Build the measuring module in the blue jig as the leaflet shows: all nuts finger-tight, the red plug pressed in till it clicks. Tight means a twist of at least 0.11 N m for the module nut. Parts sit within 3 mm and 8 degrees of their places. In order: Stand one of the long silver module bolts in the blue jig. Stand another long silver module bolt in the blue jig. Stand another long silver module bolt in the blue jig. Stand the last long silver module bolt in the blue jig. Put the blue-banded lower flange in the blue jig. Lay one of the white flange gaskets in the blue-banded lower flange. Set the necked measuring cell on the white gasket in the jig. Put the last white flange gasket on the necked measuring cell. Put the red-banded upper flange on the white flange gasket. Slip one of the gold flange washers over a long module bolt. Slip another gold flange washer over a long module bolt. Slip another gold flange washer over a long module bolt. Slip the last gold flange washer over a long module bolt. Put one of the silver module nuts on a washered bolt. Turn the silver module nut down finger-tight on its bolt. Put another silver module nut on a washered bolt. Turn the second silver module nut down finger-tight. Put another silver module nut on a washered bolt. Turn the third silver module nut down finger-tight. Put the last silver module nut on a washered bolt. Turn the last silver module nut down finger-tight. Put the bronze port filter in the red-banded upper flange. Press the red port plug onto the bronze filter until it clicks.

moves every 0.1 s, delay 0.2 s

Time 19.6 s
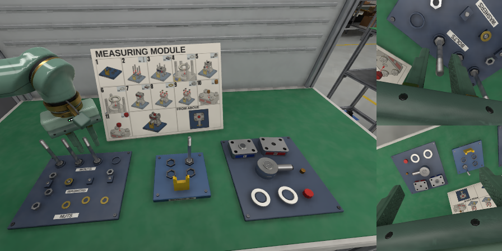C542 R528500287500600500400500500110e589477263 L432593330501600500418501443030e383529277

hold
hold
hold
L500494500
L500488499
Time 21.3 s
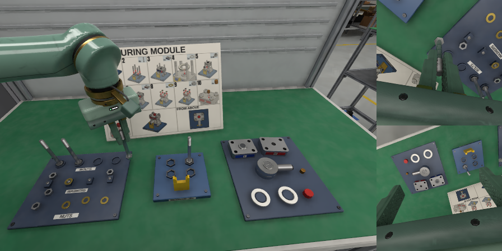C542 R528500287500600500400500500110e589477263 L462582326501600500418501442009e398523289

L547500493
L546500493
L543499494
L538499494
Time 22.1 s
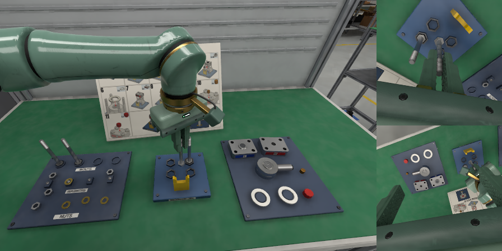C542 R528500287500600500400500500110e589477263 L497583320501600500418501442009e427523301

L507510499e506510503
L502509500
L500506500
hold
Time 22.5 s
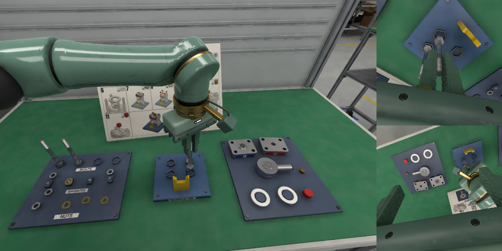C542 R528500287500600500400500500110e589477263 L502587320501600500418501442009e432526302

hold
hold
hold
L500501499
L500503498
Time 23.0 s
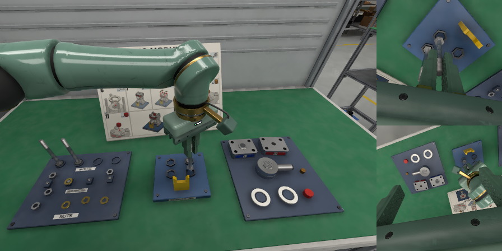C542 R528500287500600500400500500110e589477263 L502587320501600500418501442009e433526303

L500504497
L500504498
L500503499
L501502500
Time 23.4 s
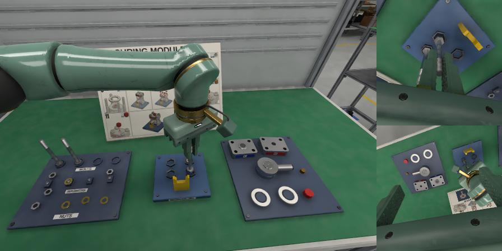C542 R528500287500600500400500500110e589477263 L502588319501600500418501443009e433527303

L501502500
L500503499
L499503499
L500502499
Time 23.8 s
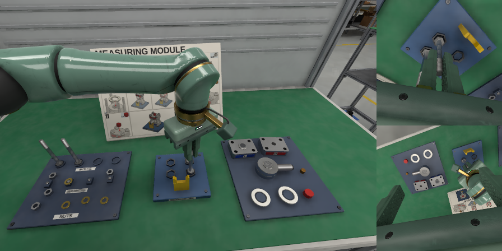C542 R528500287500600500400500500110e589477263 L503590319501600500418501443009e433528303

L500501499
L500501499
L500502500
hold
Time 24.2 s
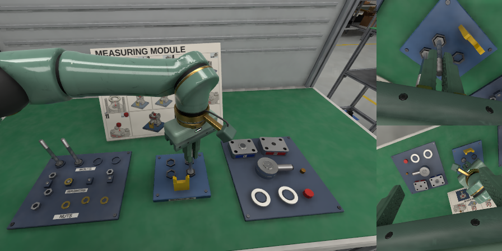C542 R528500287500600500400500500110e589477263 L503591319501600500418501442009e433529303

L500499500
hold
hold
hold
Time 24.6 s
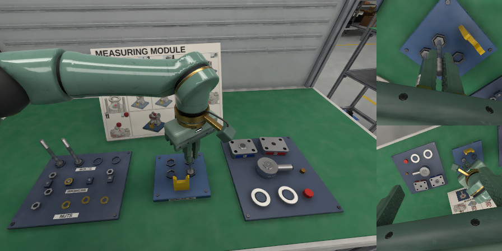C542 R528500287500600500400500500110e589477263 L503591319501600500418501443009e433529303

hold
hold
L500500499500500500521
hold
hold
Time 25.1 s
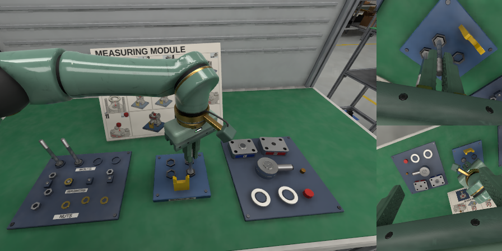C542 R528500287500600500400500500110e589477263 L503591319501600500418501443009e433529303

hold
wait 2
L500494500
L500487500
L500478500
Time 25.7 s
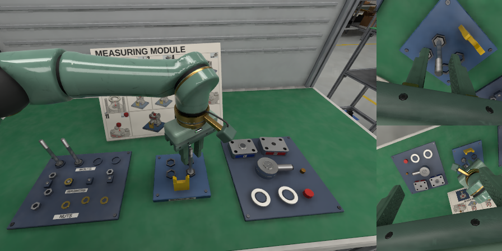C542 R528500287500600500400500500110e589477263 L503591319501600500418501443030e433529303

L500472500
L497469499
L492471499
L483478501
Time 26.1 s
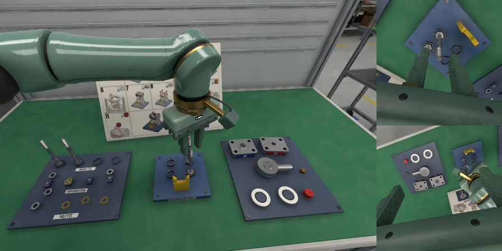C542 R528500287500600500400500500110e589477263 L503581319501600501418501443030e433524302

L474487502
L466494503
L460498505
L456499505
